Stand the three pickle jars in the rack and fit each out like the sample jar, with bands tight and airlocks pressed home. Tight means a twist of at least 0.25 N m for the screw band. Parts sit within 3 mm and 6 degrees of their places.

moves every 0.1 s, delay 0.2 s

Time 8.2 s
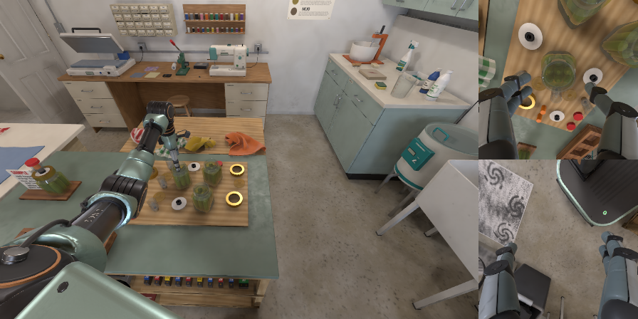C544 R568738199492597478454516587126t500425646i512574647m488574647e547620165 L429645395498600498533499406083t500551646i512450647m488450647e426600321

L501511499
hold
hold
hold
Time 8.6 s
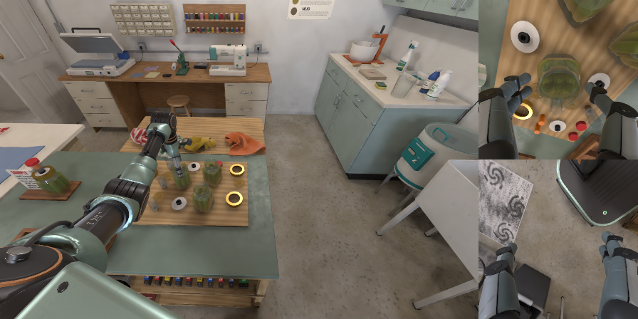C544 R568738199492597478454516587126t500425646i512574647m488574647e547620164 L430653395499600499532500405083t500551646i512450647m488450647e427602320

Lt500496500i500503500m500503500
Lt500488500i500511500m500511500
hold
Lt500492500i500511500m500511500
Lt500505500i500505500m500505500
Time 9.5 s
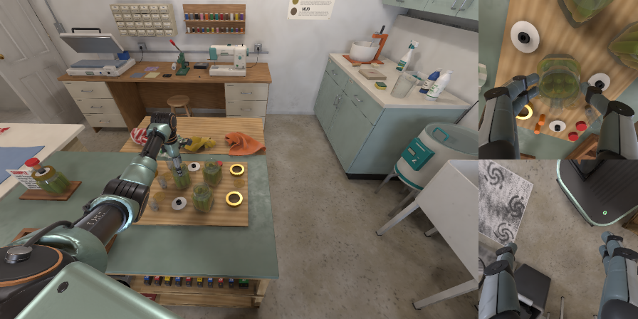C544 R568738199492597478454516587126t500425646i512574647m488574647e547620164 L429653396499600499532500405061t500542646i512464647m488464647e427602320

Lt500465489i500528492m500528492
Li500529492
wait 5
L501497499
hold
hold
L501480499500502500500
L500461498500506500500
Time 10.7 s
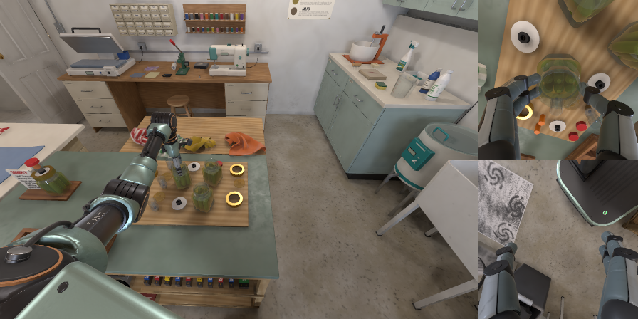C544 R568738199492597478454516587126t500425646i512574647m488574647e547620164 L430653395499600499532500405056t500539645i512466646m488466646e427602319

L492446497500513501500
L481444494500520500500
L460456491500523500500
L441476487500523500500
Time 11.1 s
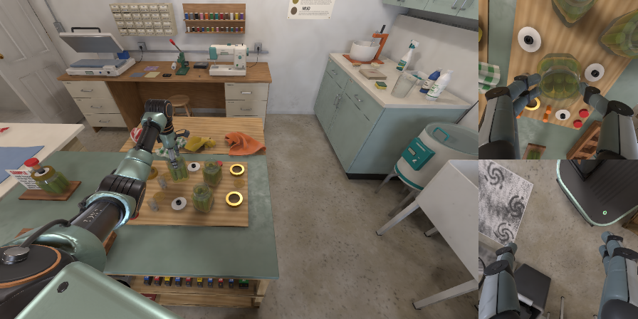C544 R568738199492597478454516587126t500425646i512574647m488574647e547620164 L425635395498600499515500401056t500539645i512466646m488466646e422597321

L433490486499522500500
L432493489500523500500
L443505490500523500500
L457519490500522501500
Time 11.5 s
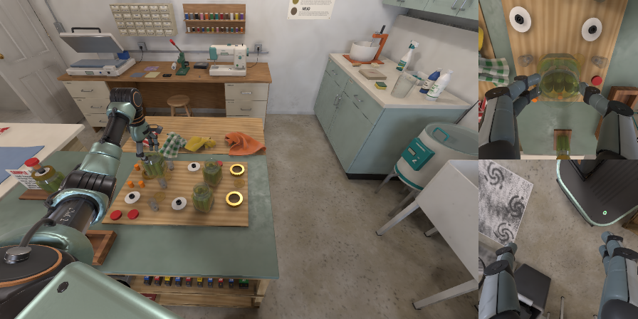C544 R568738199492597478454516587126t500425646i512574647m488574647e548620164 L399629393498600500481500402056t500539645i512466646m488466646e407591317

L478527493500518501500
L493526496500513501500
L500515498
L501503498501502500500
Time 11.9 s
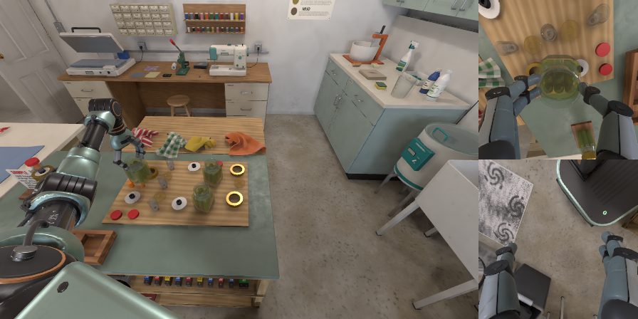C544 R568738199492597478454516587126t500425646i512574647m488574647e548620164 L386640391498600500456499410056t500539645i512466646m488466646e402591314

hold
hold
hold
hold
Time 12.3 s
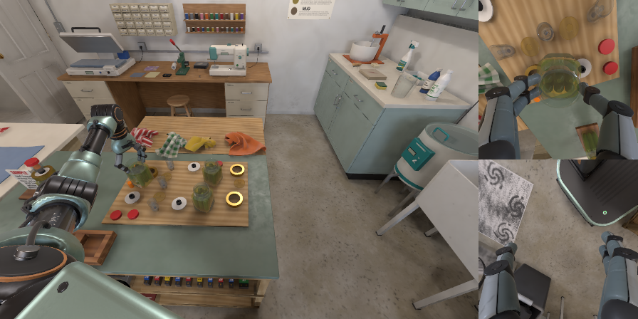C544 R568738199492597478454516587126t500425646i512574647m488574647e548620164 L386642391498600501455500411056t500539645i512466646m488466646e401592313

L502497498
hold
hold
hold
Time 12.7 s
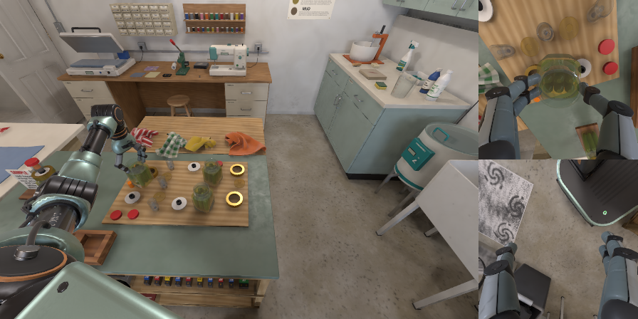C544 R568738199492597478454516587126t500425646i512574647m488574647e548620164 L386642391498600501455500411056t500539645i512466646m488466646e401592313

B498503504
B490510516
B479521532
B469531548
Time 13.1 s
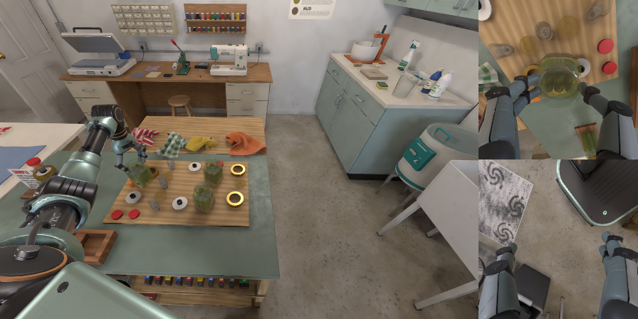C544 R567738199491597478454516587126t500425646i512574647m488574647e546620163 L385642391498600501455500411056t500539645i512466646m488466646e399592312

B461538560
B457541566
B458540565
B462537560
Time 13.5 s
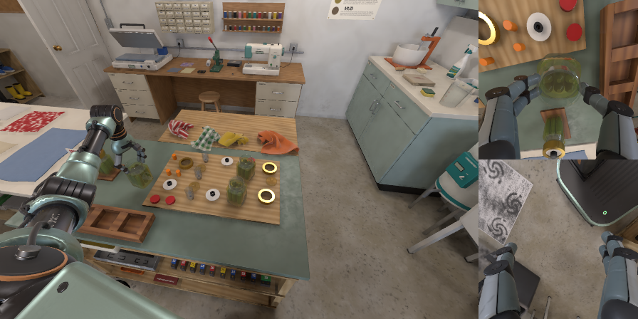C544 R568738198492597478454516587126t500425646i512574647m488574647e548620163 L386642391498600501455500411056t500539645i512466646m488466646e401592312

B468530550
B476523538
B488511519
hold
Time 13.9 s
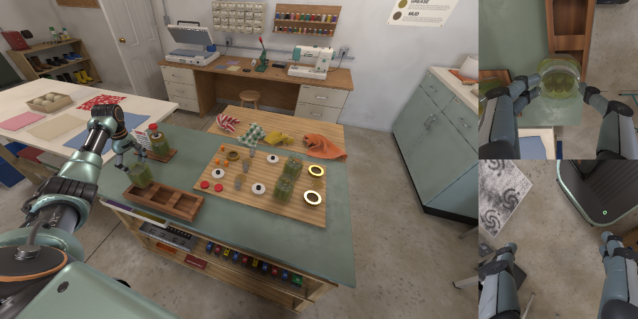C544 R569738199492597478454516587126t500425646i512574647m488574647e550620165 L387642391498600501455500411056t500539645i512466646m488466646e405592315

hold
hold
hold
L496497497500500500500
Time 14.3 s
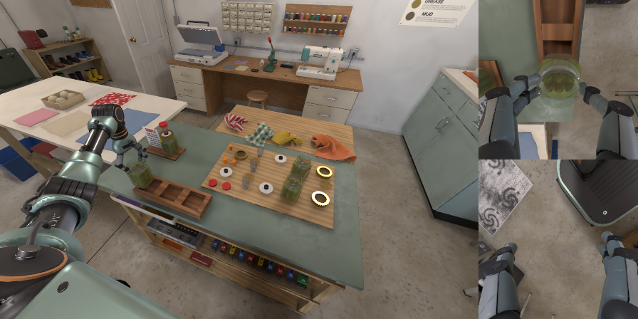C544 R568738199492597478454516587126t500425646i512574647m488574647e548620164 L386642391498600501455500411056t500539645i512466646m488466646e401592313

hold
hold
hold
hold
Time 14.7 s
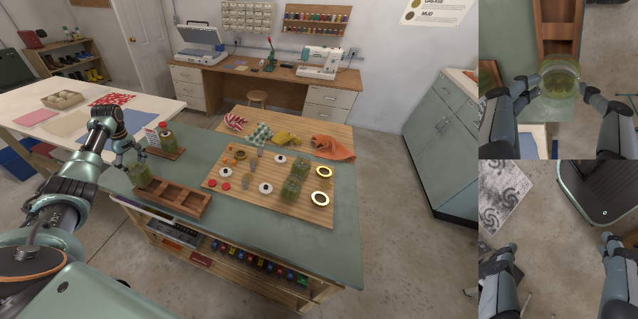C544 R568738199492597478454516587126t500425646i512574647m488574647e548620164 L386642391498600501455500411056t500539645i512466646m488466646e402592314

hold
L512497495
L521498492500501500500
L520502493
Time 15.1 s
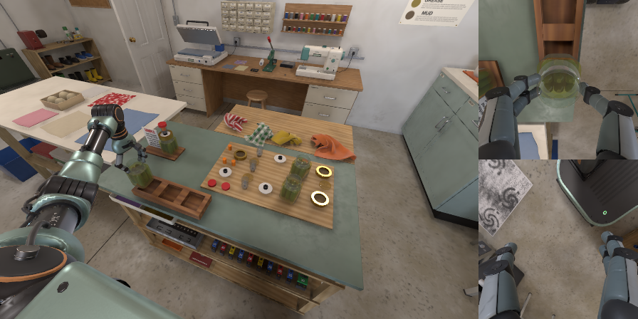C544 R568738199492597478454516587126t500425646i512574647m488574647e548620164 L388642391498600501455500411056t500539645i512466646m488466646e401593313

L512505495
L505504497
hold
hold
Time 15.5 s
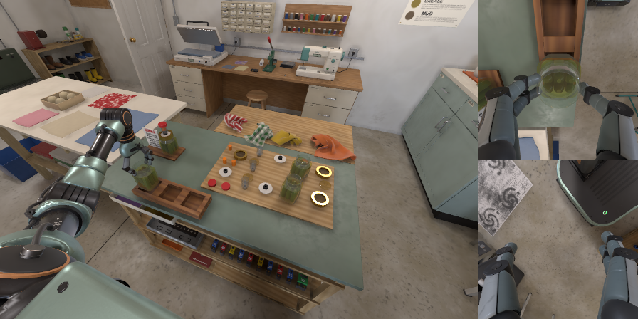C544 R568738199492597478454516587126t500425646i512574647m488574647e547620164 L393645389498600500454499411056t500539645i512466646m488466646e401595311

hold
hold
hold
hold
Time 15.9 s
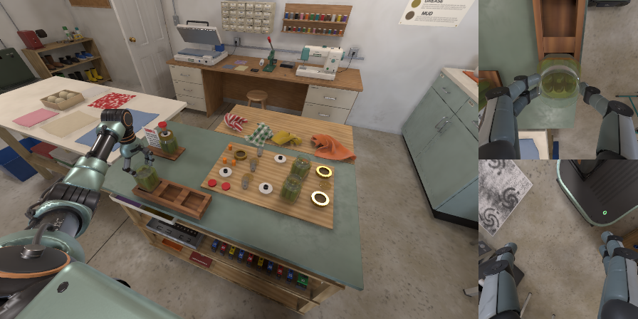C544 R568738199492597478454516587126t500425646i512574647m488574647e548620164 L393645389498600500454499411056t500539645i512466646m488466646e402596311

L501497498
L500499498
L500501498
L501502498
L501503497
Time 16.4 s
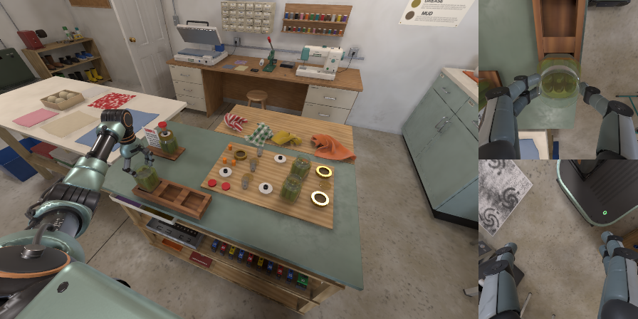C544 R568738199492597478454516587126t500425646i512574647m488574647e548620164 L393646389498600500454499411056t500539645i512466646m488466646e402596311

L501503497
L501502498
L501502498
L501502498
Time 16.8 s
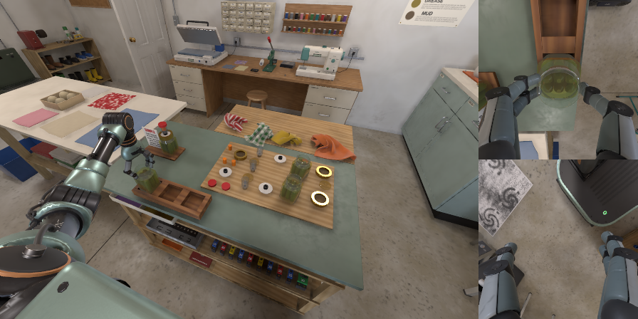C544 R568738199492597478454516587126t500425646i512574647m488574647e548620164 L393648389498600501454499411056t500539645i512466646m488466646e402597310

L501502498
L501502498
L501501498
L501499498
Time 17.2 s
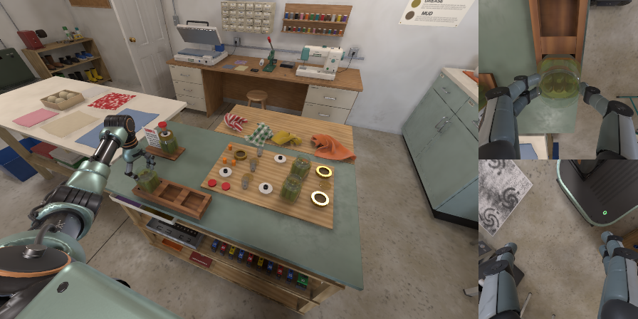C544 R568738199492597478454516587126t500425646i512574647m488574647e548620164 L393651389498600500454499411056t500539645i512466646m488466646e402598310

L501497499
L501498498
L501498498
hold
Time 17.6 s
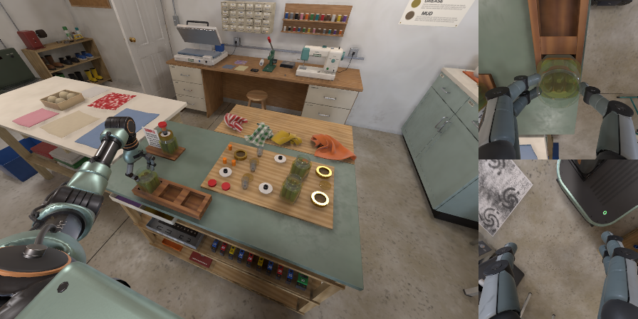C544 R568738199492597478454516587126t500425646i512574647m488574647e548620164 L393652389498600500454499411056t500539645i512466646m488466646e403598310

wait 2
L501498499t500474494i500521496m500521496
Lt500491499i500507499m500507499
Lt500501500i500499500m500499500
Lt500502500i500498500m500498500
Lt500502500i500497500m500497500
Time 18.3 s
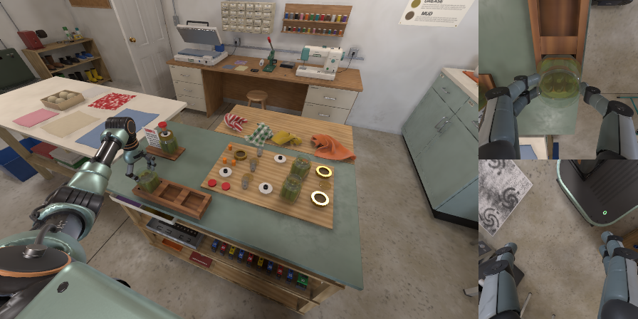C544 R568738199492597478454516587126t500425646i512574647m488574647e548620165 L393653389498600501454500411059t500541645i512465646m488465646e403598311

Lt500503500i500496500m500496500
Lt500512500i500487500m500487500
Lt500511500
L500499498t500505500m500491500
hold
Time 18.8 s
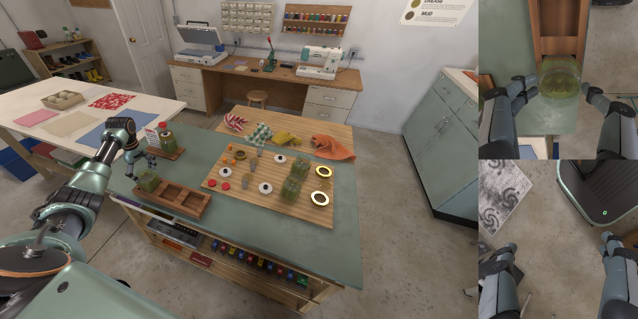C544 R568738199492597478454516587126t500425646i512574647m488574647e547620165 L393652389498600501454500411076t500549645i512456647m488456647e403598311

hold
Lt500499500
L501495499
L501478498500499500500
L502462496501498500500
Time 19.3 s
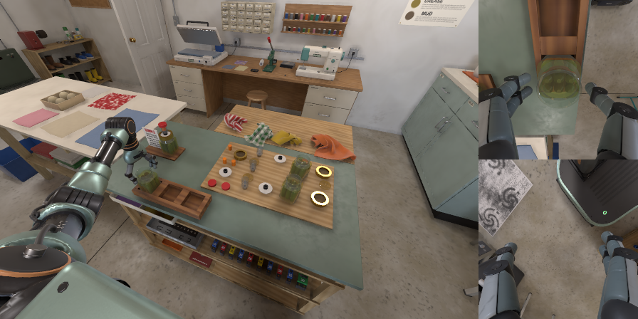C544 R568738199492597478454516587126t500425646i512574647m488574647e547620165 L393652389498600500454499411083t500551645i512451646m488451647e403598311

L507466493501493500500
L511481489500489499500
L509492492499492499500
hold
